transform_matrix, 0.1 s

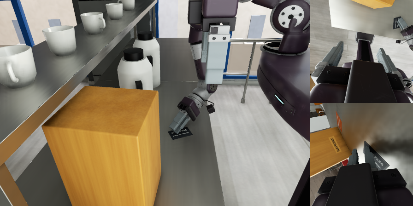R 398 -142 25, 57 63 -54, -35 -41 -84, 21. L 322 135 393, 0 0 -100, 0 -100 0, 94. Camera 376 530 546, 12 -85 -52, -99 -12 -4
right matrix: 0.746 -0.350 0.566 0.398 -0.666 -0.405 0.627 -0.142 0.010 -0.844 -0.536 0.025; gripper: 0.021
left matrix: 1.000 -0.001 -0.001 0.322 -0.001 -1.000 0.000 0.135 -0.001 0.000 -1.000 0.393; gripper: 0.094

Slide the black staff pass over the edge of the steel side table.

right matrix: 0.747 -0.362 0.557 0.370 -0.664 -0.408 0.626 -0.140 0.000 -0.838 -0.545 0.022; gripper: 0.022
left matrix: 1.000 -0.001 -0.001 0.323 -0.001 -1.000 0.000 0.135 -0.001 0.000 -1.000 0.393
